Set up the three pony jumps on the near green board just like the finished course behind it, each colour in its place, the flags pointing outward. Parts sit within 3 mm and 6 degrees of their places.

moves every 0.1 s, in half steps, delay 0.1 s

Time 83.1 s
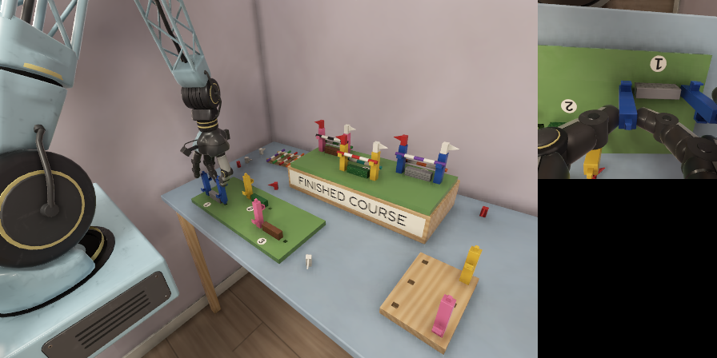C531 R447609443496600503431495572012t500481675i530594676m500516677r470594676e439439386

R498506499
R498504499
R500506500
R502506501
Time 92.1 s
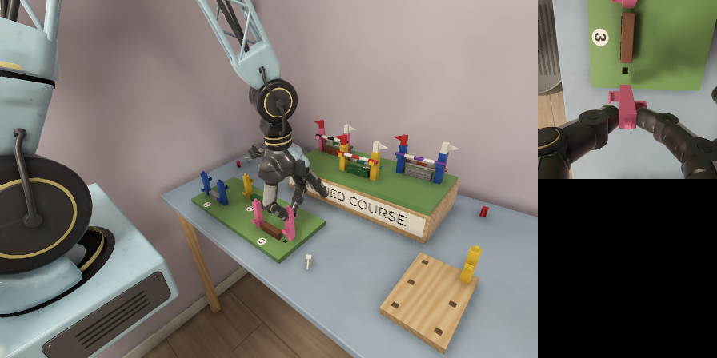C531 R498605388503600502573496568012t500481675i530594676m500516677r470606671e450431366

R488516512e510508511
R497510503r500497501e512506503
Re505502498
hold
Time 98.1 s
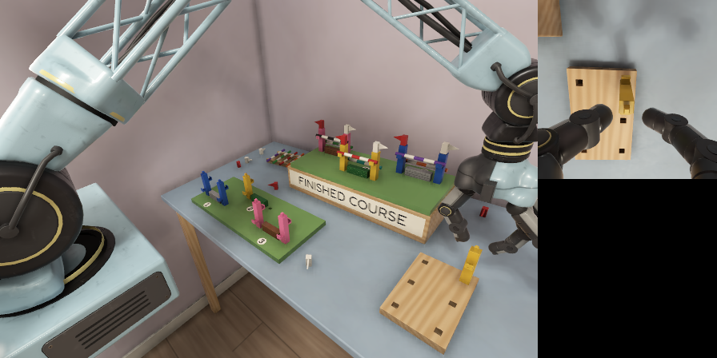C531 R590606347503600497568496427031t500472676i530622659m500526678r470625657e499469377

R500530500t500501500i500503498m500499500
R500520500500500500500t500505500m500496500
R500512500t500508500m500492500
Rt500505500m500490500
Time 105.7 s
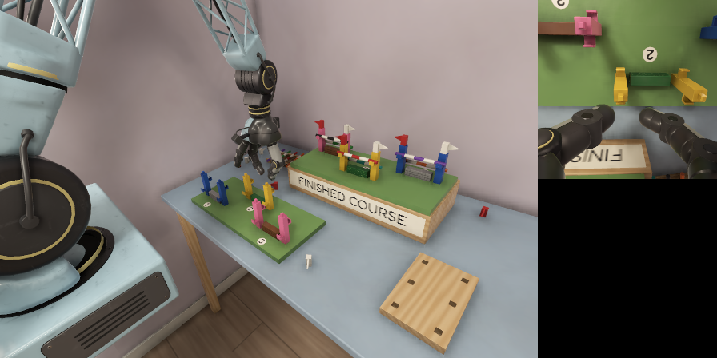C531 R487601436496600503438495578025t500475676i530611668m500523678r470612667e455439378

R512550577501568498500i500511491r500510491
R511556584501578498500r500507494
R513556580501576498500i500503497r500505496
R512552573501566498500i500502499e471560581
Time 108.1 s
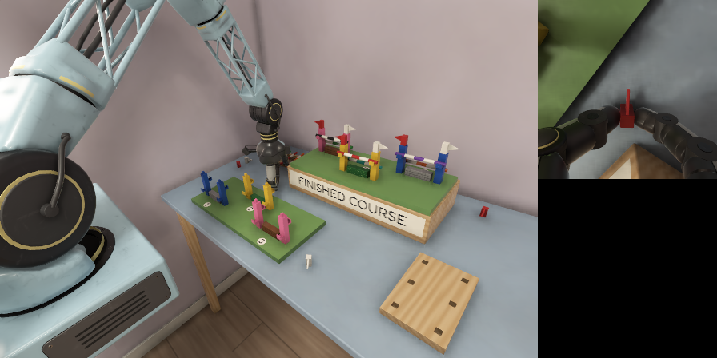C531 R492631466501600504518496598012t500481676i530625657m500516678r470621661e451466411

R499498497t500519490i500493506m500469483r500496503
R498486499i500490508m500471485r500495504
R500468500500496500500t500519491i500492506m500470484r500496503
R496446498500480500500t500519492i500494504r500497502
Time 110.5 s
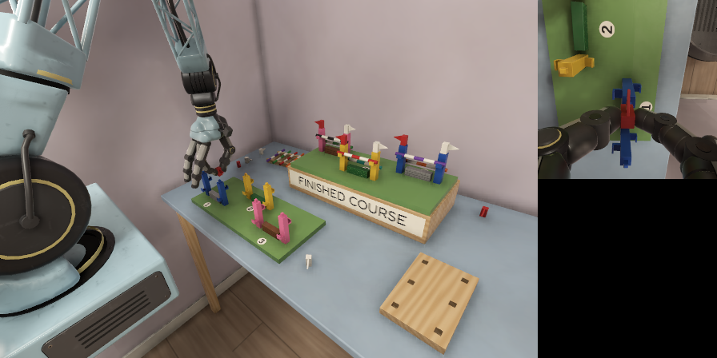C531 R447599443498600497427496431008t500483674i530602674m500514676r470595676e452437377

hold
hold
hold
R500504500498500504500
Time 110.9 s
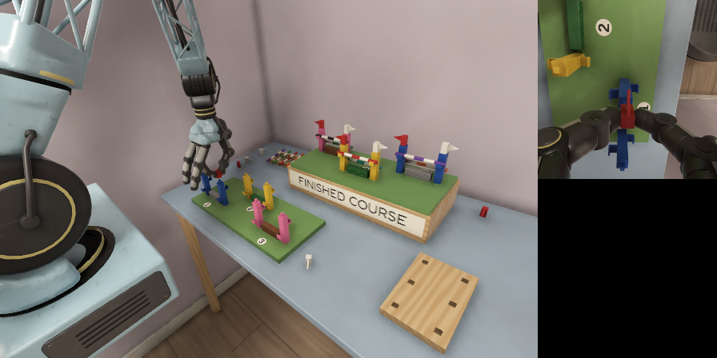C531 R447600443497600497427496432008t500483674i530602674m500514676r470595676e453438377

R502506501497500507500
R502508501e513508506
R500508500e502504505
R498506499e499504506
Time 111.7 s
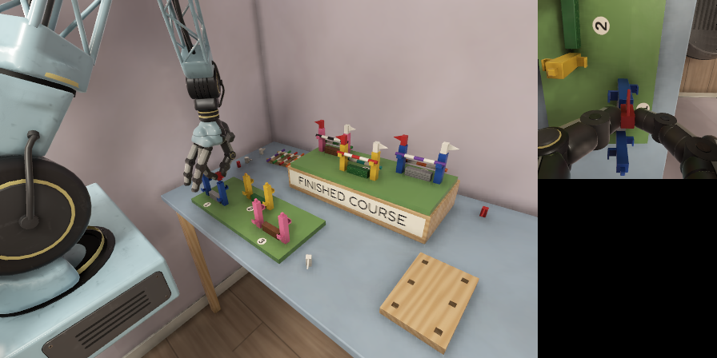C531 R447603443494600495427492432008t500483674i530602674m500514676r470595676e456440380

R501506498e500502504
R500506500e502504505
R500506500e502504505
Re501502503
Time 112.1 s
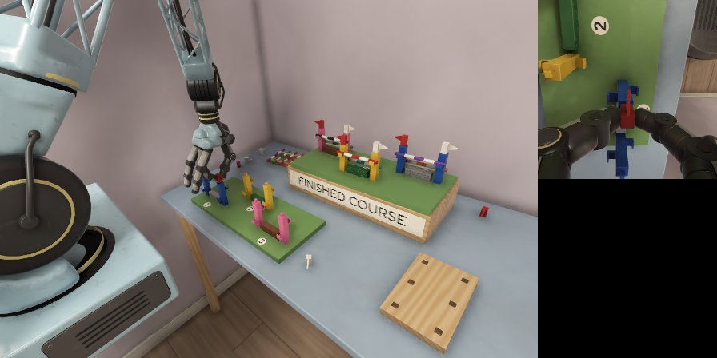C531 R447605443494600495427492432008t500483674i530602674m500514676r470595676e456441381

hold
hold
R500502500t500510496m500484493
Rt500499500m500499500
Rm500501500
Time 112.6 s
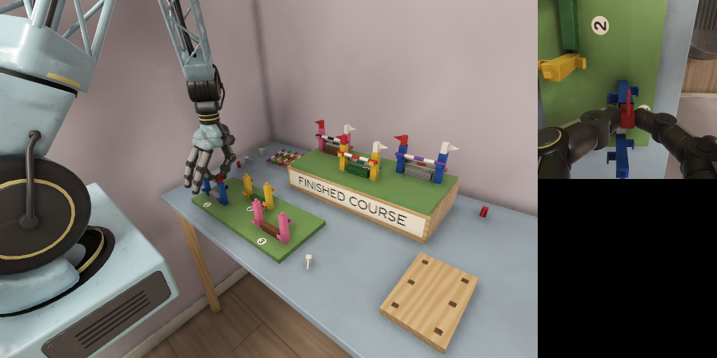C531 R447605443494600495427492432008t500483674i530602674m500514676r470595676e456441381

Rt500499500
R500498500
R500492500t500499500m500500499
R500480500t500498500m500501500
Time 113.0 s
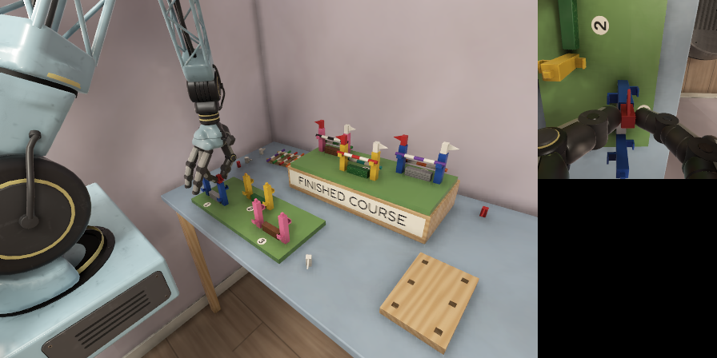C531 R447605443494600495427492432012t500481675i530602674m500517677r470595676e456440380

R499468502t500498500
R501450513m500501500
R503442532500502500500i500503498m500501500r500504498
R506464566500506500500t500498501i500513492m500503501r500515492
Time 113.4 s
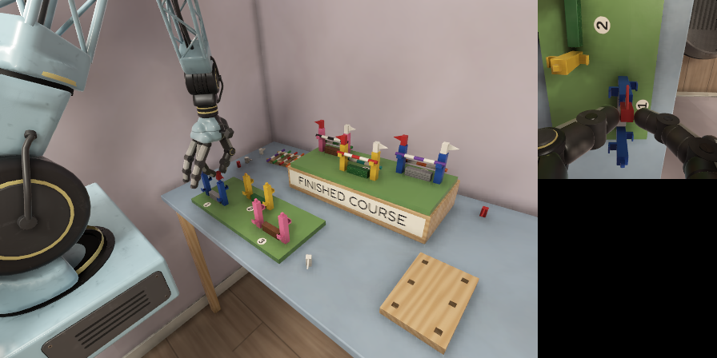C531 R447596445494600495427493432015t500480675i530602674m500517677r470595676e454437375

R508500597500510500500t500498501i500514491m500503501r500520489e504536556
R507532619500514500500t500497501i500513491m500503501r500520488
R507546623501518498500i500507494r500516489
R508552621502518496500i500505496r500510492
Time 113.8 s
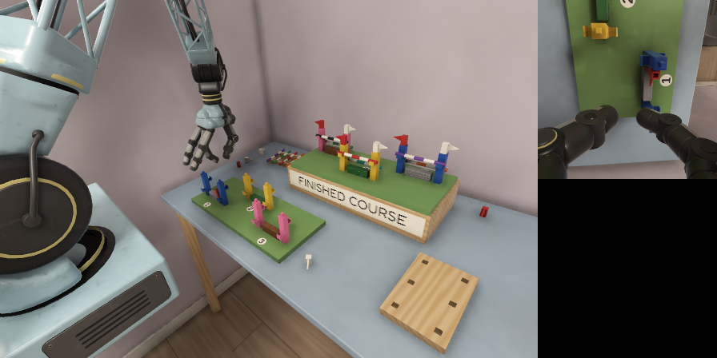C531 R448597466494600495422492438019t500478676i530615665m500520678r470616665e456448391

R509554624503518497500i500505496r500506494
R509554624503518497500i500506495r500503497
R508554621503518497500i500505496
R509554620503516497500i500505496r500502499
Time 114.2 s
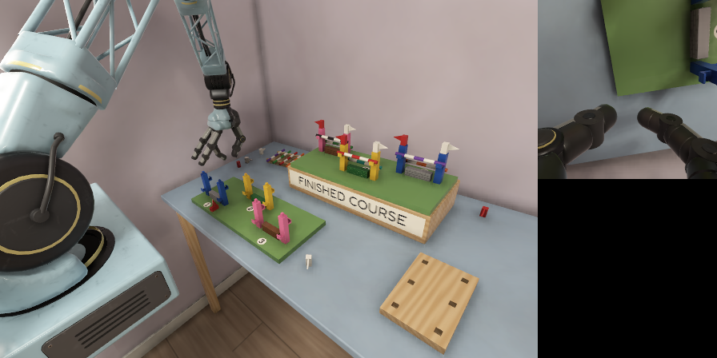C531 R450608493494600496414493450021t500477676i530619662m500521678r470623658e456467410

R507552614503514497500
R505546594503510497500i500505496
R504538571
R502526545503502497500
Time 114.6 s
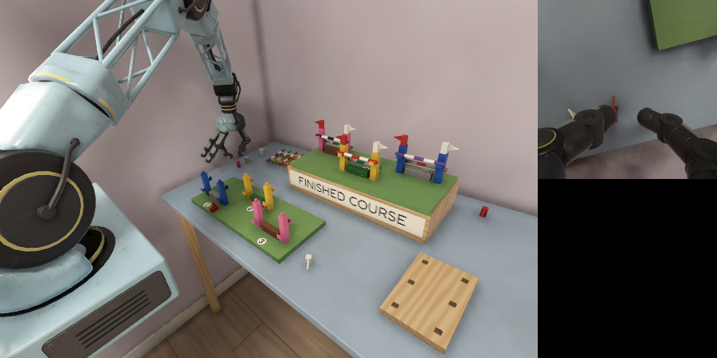C531 R451619515495600497410494457021t500477676i530623659m500521678r470625657e454486423

R501518522
R499508508
R499502502
hold
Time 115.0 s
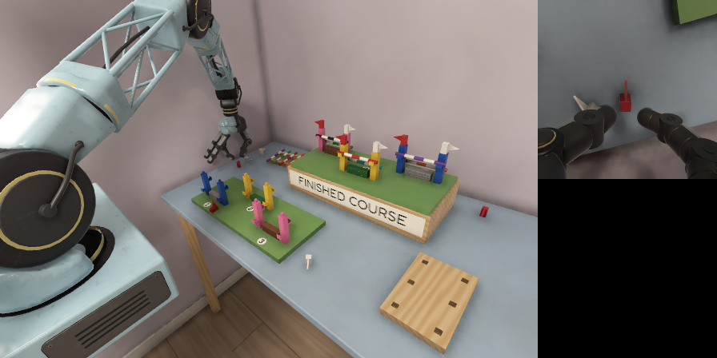C531 R451622520496600498409495458021t500477676i530625657m500521678r470625657e453489425

hold
R500510500
R499522502502498501500
R499534502e496518509
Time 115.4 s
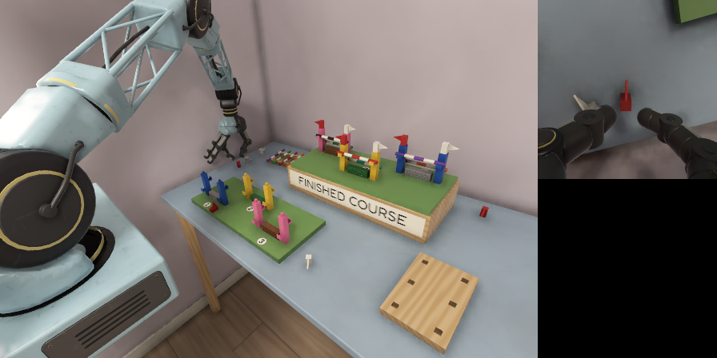C531 R451624520496600498410496458021t500477676i530625657m500521678r470625657e453490426

R500536500t500501500m500499500
R500528500t500505500m500496500
R501514498
R501504498m500496500
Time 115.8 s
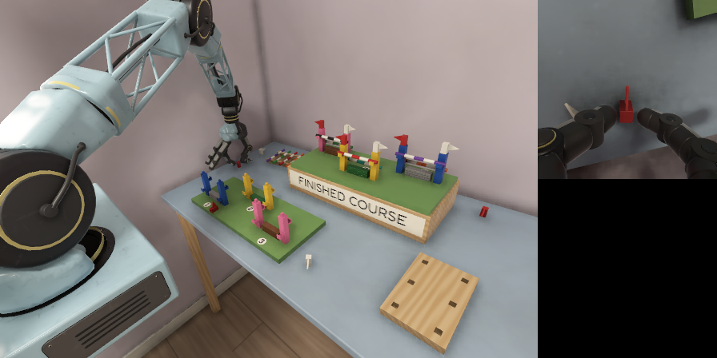C531 R451630520496600498410496457017t500479676i530625657m500519678r470625657e452494427

Rt500505500m500496500
Rt500504499i500499500m500495498
Rt500511495i500496504m500482492r500497503
Rt500518491i500493506m500471485r500493506
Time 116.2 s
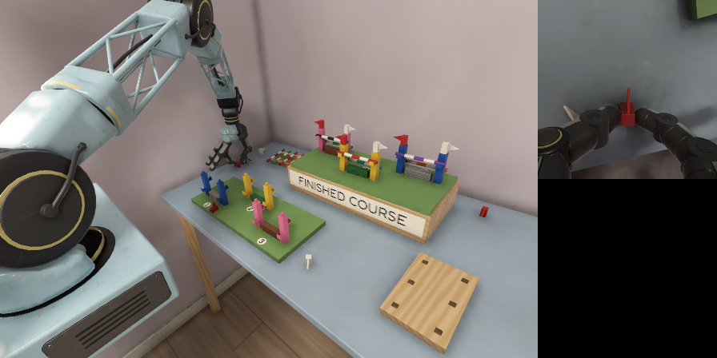C531 R451631520496600499410496457011t500482676i530624658m500516678r470625657e452494427

Rt500519491i500492506r500492506
R500496500t500519491i500492506m500470485r500492506
R503484497t500519491i500492506m500469484r500492506
R507470490500498500500i500492505r500492505
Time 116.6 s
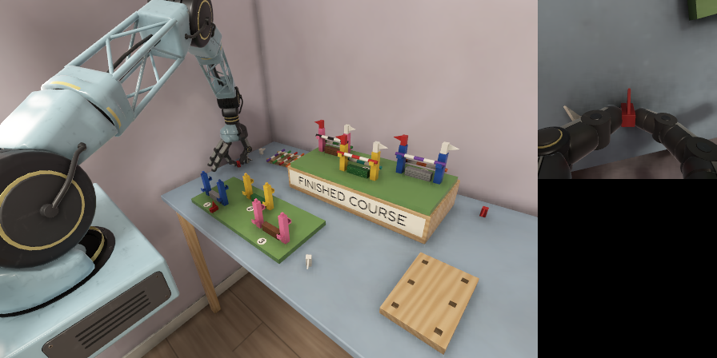C531 R451630520496600499410496457008t500484675i530615665m500515677r470616664e452493427

R517448470i500492505r500492505
R529430449500496500500i500492505r500492505
R540424424500492500500i500492505r500492505
R545432402497490501500i500492505r500492505
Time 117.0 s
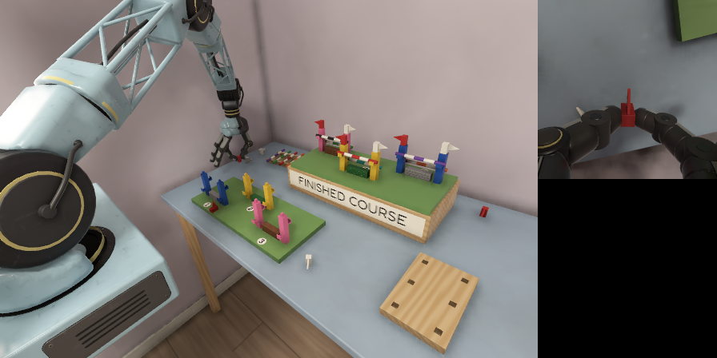C531 R456618512496600499411496454008t500484675i530606671m500515677r470606670e456478417

R544444388497488501500i500492504m500470485r500492504
R544454384497486501500
R544462380497486501500r500496502
R543468377497488501500i500497501r500496502e520430419
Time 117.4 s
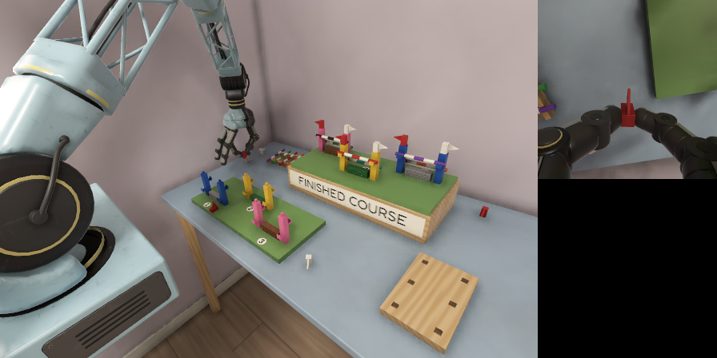C531 R465607488497600499416497446008t500484675i530597675m500515677r470598675e463460400

R544468375497488501500e514434419
R543466377497486501500
R545466378497486501500
R545468378497488501500
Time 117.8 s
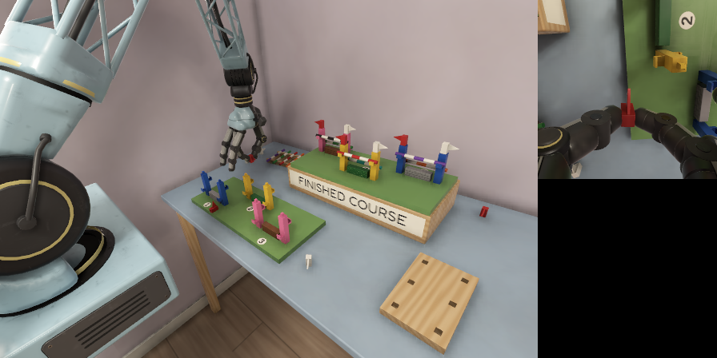C531 R475600462497600498421496438008t500484675i530595676m500515677r470595677e466446381

R542472379497488501500
R540482384497490501500
R534502408498494499500
R524520434
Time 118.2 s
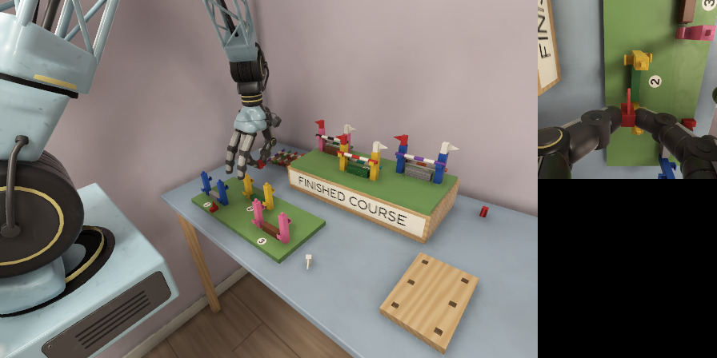C531 R484595437497600498427496432008t500484675i530595676m500515677r470595677e467437365

R511526465497498501500
R504522486
R502512496
hold
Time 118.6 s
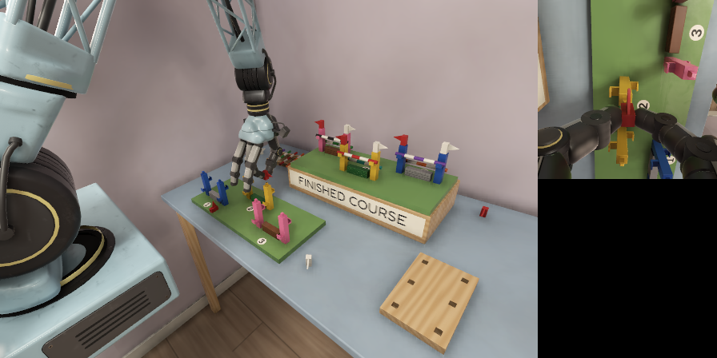C531 R486600430497600497428496431008t500484675i530595676m500515677r470595677e470439364

hold
hold
hold
R501504503498502504500
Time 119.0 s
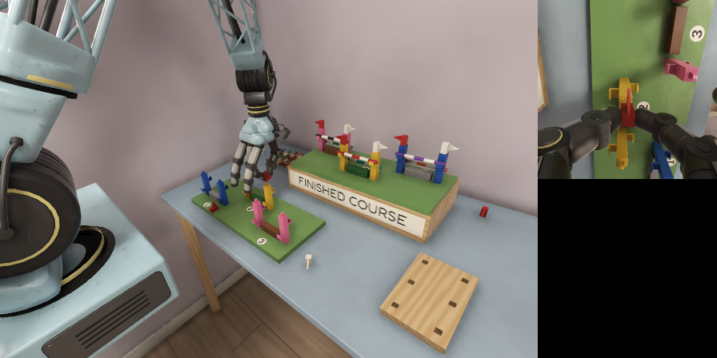C531 R486600430497600497427496431008t500484675i530595676m500515677r470595677e470438364

R501508503496502505500
R502510501
R500508500499500502500
R500506500
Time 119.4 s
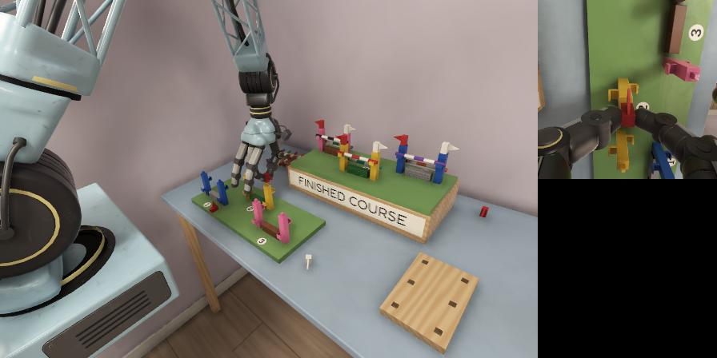C531 R486601430495600495427493432008t500484675i530595676m500515677r470595677e472440366

R502506501
R499504502
R500504500
R500506500
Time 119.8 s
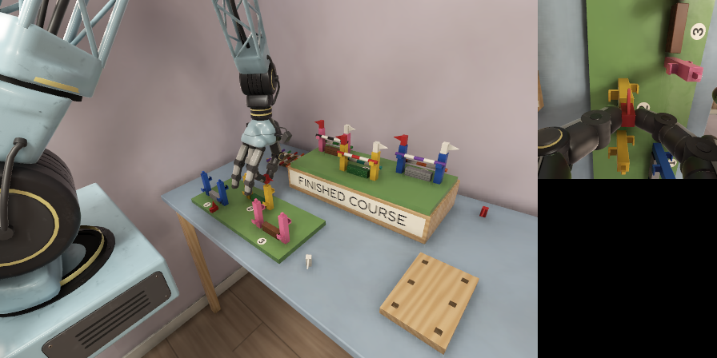C531 R486602431494600495427492432008t500484675i530595676m500515677r470595677e473441366

R500506500
R500506500
R500506500
R500504500
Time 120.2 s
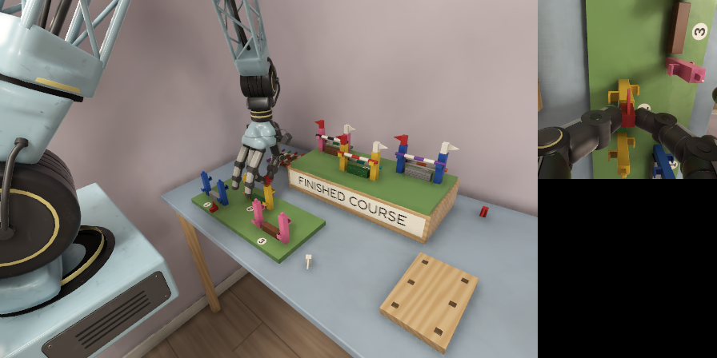C531 R486604431494600495427492432008t500484675i530595676m500515677r470595677e473442367

R500502500
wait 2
Rt500510496m500484493
R500502500t500501500m500499500
Rt500499500m500501500
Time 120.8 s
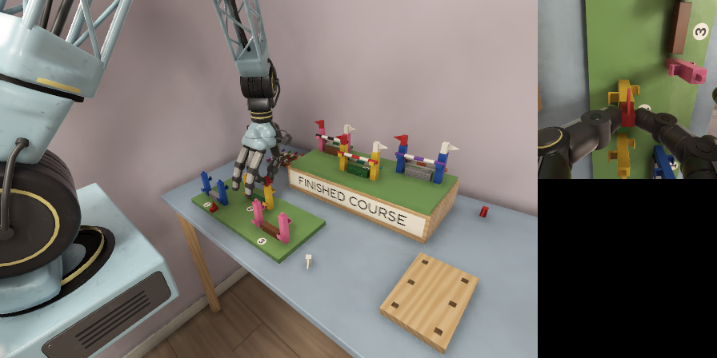C531 R486604431494600495427492432009t500483675i530595676m500515677r470595677e474442367

hold
Rt500499500
Rt500499500m500500499
R498496499t500495500i500502499m500504500r500502499
R499490497t500491500i500515492m500508500r500516491
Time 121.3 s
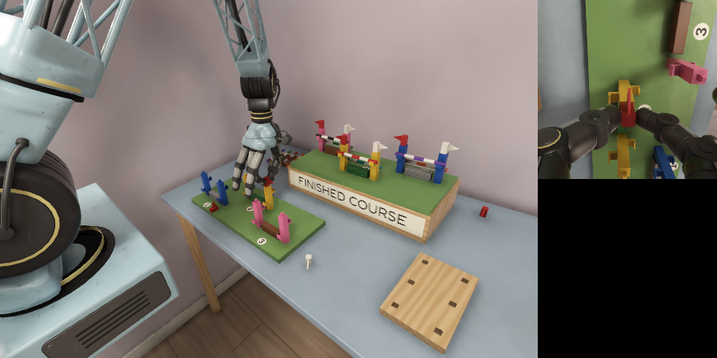C531 R486604431494600495427492432013t500482675i530595676m500517677r470595677e474442367

R501480498t500491500i500517491m500508501r500517491
R500472500t500494501i500517490m500504501r500517490e484486486
R496462500499502502500t500498501i500515489r500516489e477480483
R487458501499508502500t500501500i500515489r500514489e476476481
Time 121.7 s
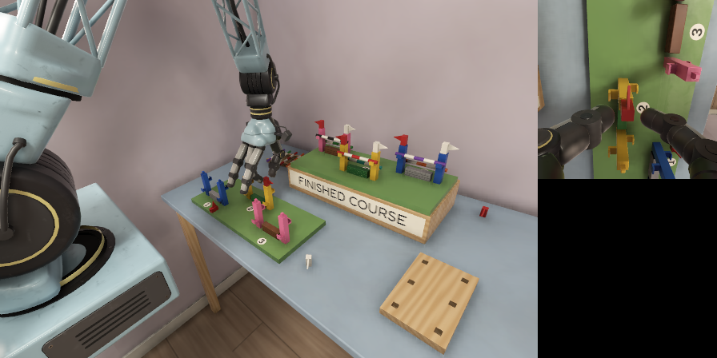C531 R486600430494600495427492432028t500473675i530612667m500525678r470612667e470439364

R474472504503530503500t500505500m500496500
R463492504507552505500t500502499m500496499
R462504503509570504500t500509497i500497503m500486495r500500499
R466504503512580503500t500502500i500500499m500498500r500503497
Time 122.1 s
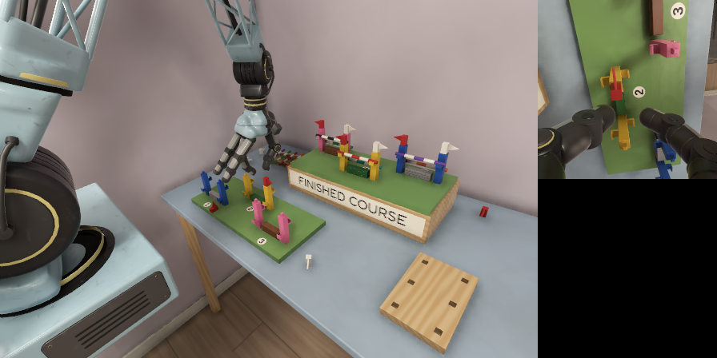C531 R480595431491600500411492455022t500476675i530625657m500521678r470622659e465435362

R469506502514584504500t500503499i500499500m500495499r500502498
R472506499514584502500t500509498i500498502m500488496r500501499
R477506499511574500500t500498501i500503497m500502501r500504496
R478504501510562498500t500504499i500503497m500495498r500502498
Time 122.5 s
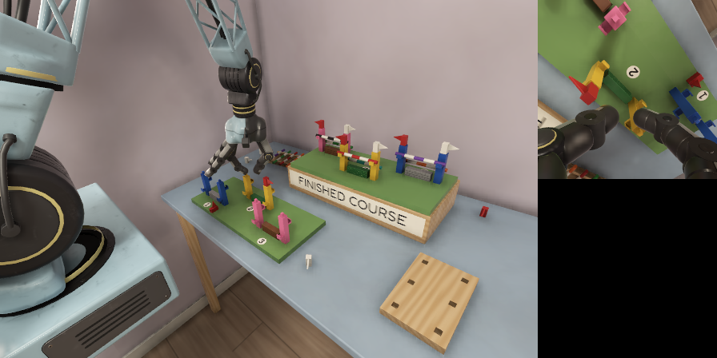C531 R474596432495599515401492515006t500482674i530619662m500511675r470619662e456431362

R480504502510556498500t500495502i500505496m500510504r500505496
R485502500508546497500i500503497
R487502499504538495500i500503497
R488504501503534497500t500498501i500505496r500505496e458496516
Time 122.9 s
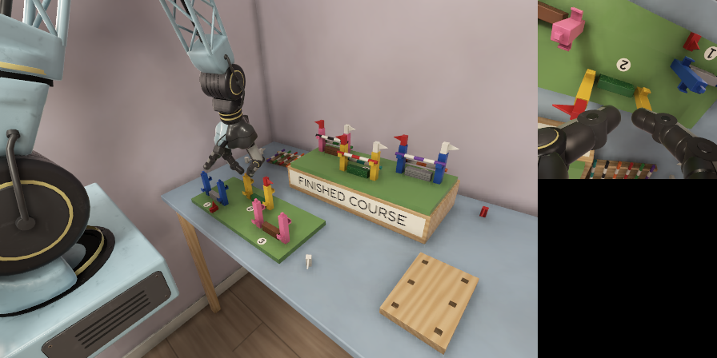C531 R470597432503598521415492552016t500479675i530620661m500518678r470621660e445429365

R486504503503532497500i500505496e460498515
R489504500503532497500r500502498e454498519
R488502501504530495500i500504496e451498522
R488502501502528495500i500502498e449500521
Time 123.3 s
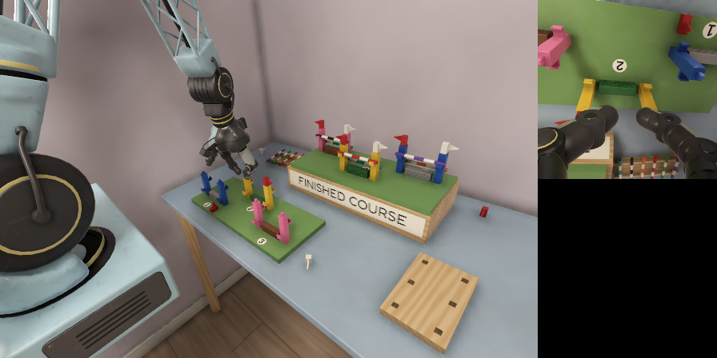C531 R468598432511597522430491571018t500478676i530623658m500519678r470625657e436429369

R491502500502528496500
R491504500502528496500
R488504501502526496500
R488504501502526495500e441506525
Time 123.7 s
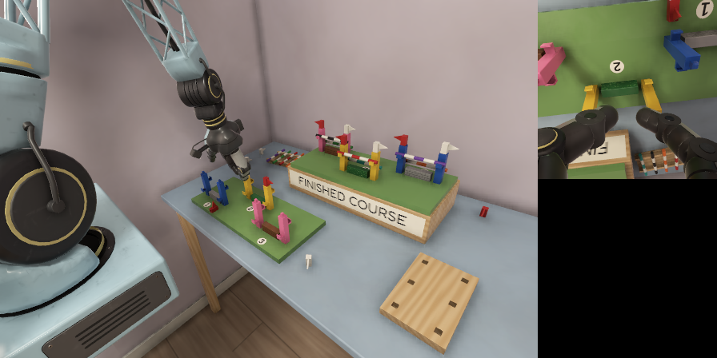C531 R466599433518596521446492584018t500478676i530625657m500519678r470625657e425429373

R491502500501528494500
R491502500500528496500
R488502503502528496500
R490504502501528494500e440514522
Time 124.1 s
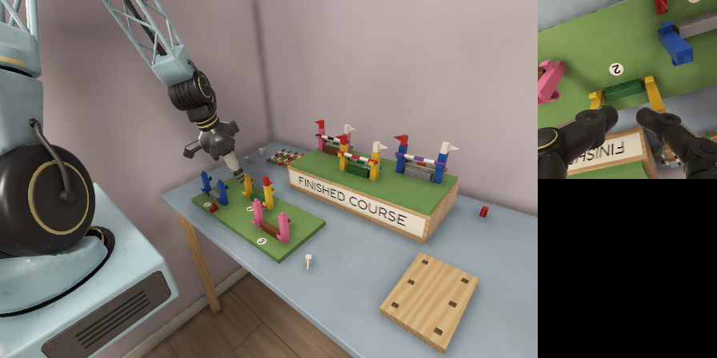C531 R464599433524595517465492593018t500478676i530625657m500519678r470625657e413431378

R490504502501528494500
R490502502501530494500
R486502503501538494500e436520522
R483504504501546494500e436524527
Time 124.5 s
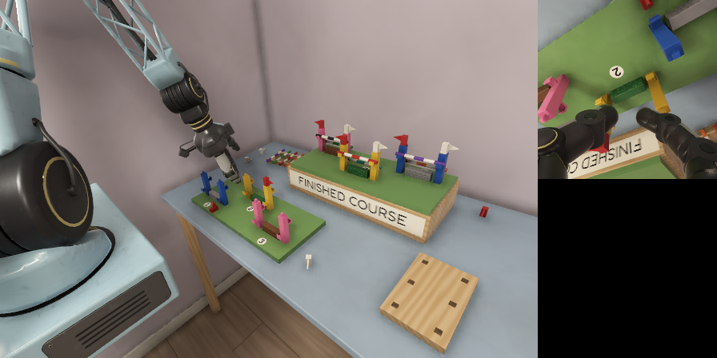C531 R462600433531594512487492599018t500478676i530625657m500520678r470625657e401435382

R482506505500550491500e431530529
R481508505498560490500e420542537
R477508507497574488500e414556547
R474508510493582486500
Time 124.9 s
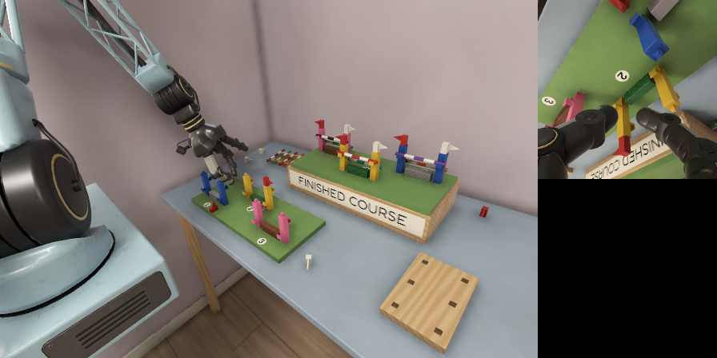C531 R457601434539592493536492593019t500478676i530625657m500520678r470625657e385443389

R474510510492586488500
R474512508491586492500
R477512507488586493500
R479512508487586494500
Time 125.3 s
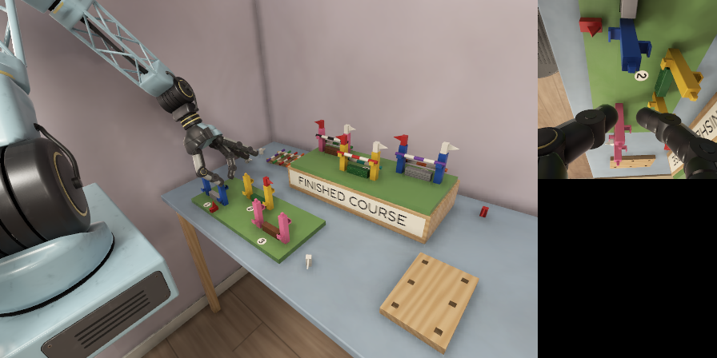C531 R452603435534588467580491560019t500478676i530625657m500520678r470625657e376458402

R479514508486586496500
R482514507487586501500
R484516506488586503500e550558561
R483520504487586505500
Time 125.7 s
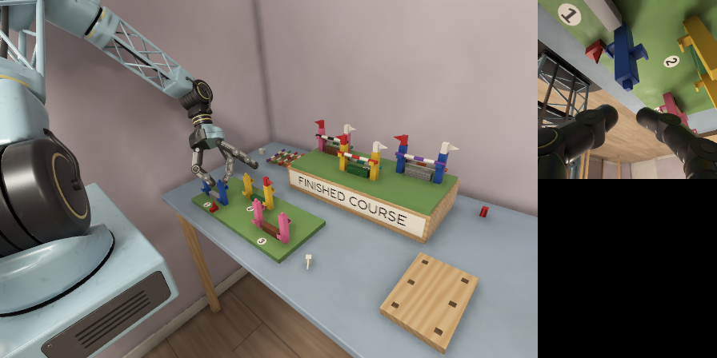C531 R446605436508583445600491500019t500478676i530625657m500520678r470625657e382471416

R482522501487586505500
R484526502490576507500
R485532500494560508500
R488530501497540507500
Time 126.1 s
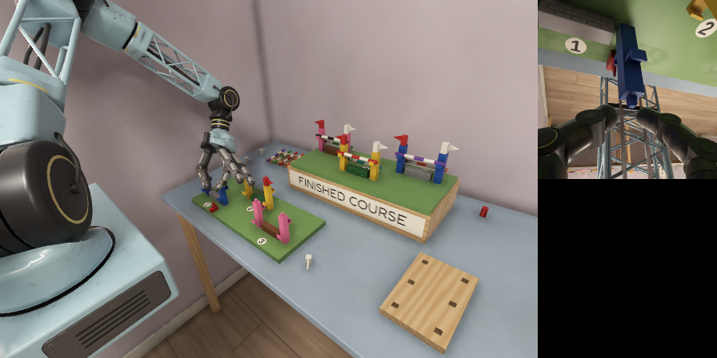C531 R441610437472578444584491446019t500478676i530625657m500520678r470625657e394479424

R496526500498522504500
R498516499e508512508
R499506497501502503500e500508504
R501500498e502502501
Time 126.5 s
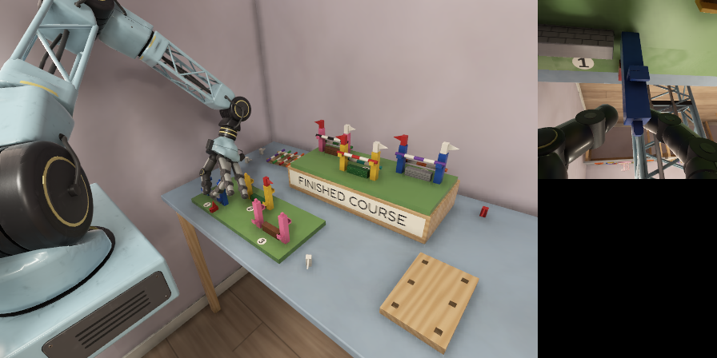C531 R440615437463576447575491435019t500478676i530625657m500520678r470625657e397482426

hold
hold
R501496498t500496500m500504500
R501490498501498498500
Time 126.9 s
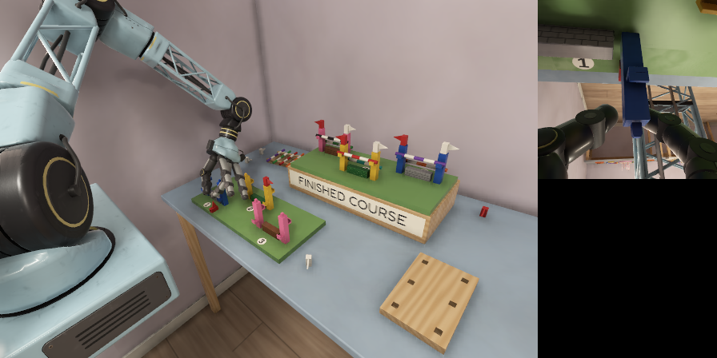C531 R440615437462576447575492434019t500478676i530625657m500520678r470625657e397482426

R499492493508494492500
R497504488515486485500
R497510488518484484500
R498512490515486487500
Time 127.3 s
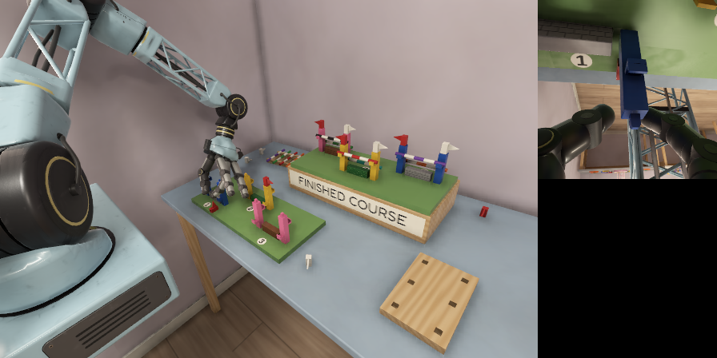C531 R440615435471582451579492439026t500474676i530625657m500523678r470625657e391476422

R501508494508492491500
hold
hold
R499500502497500501500m500499500
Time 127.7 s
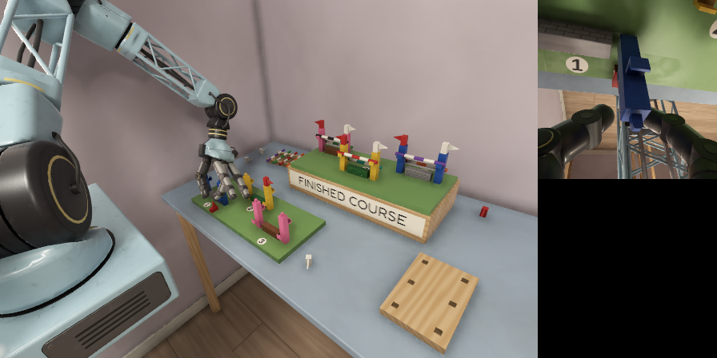C531 R440616434477586454581491442026t500474676i530625657m500524678r470625657e388475420

R500510509489506506500t500504500m500496500
R503522514477512512500t500505498i500498502m500492497r500498501
R504532515475512511500t500501500i500499500m500499500r500500499
R502534510483508508500t500501500m500498500r500501500
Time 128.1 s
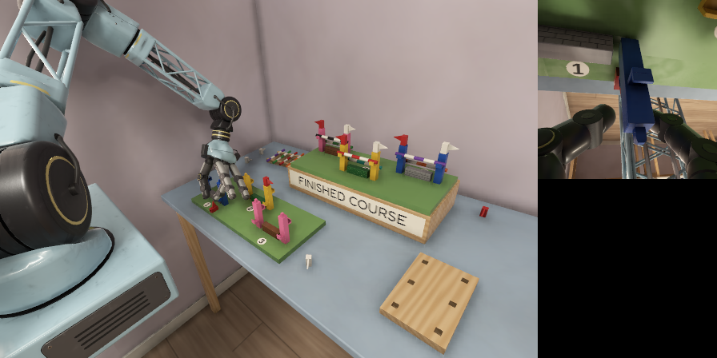C531 R440619436471579446579488439019t500477675i530624657m500519677r470623658e393485427

R498530504t500508498i500497503m500489497r500498502e512542523
R500524500t500500501i500502499m500500501r500501500
R500516500500500500500t500503501m500499501
R501510498t500502501m500500502
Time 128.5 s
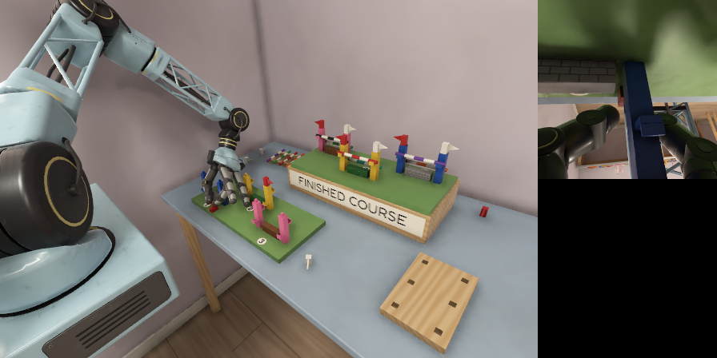C531 R440625437468576443577487438011t500480675i530624658m500514677r470624658e395491430

R500506500t500504501m500497501
Rt500505500m500495500
Rt500505500m500495500
Rt500506500m500495500
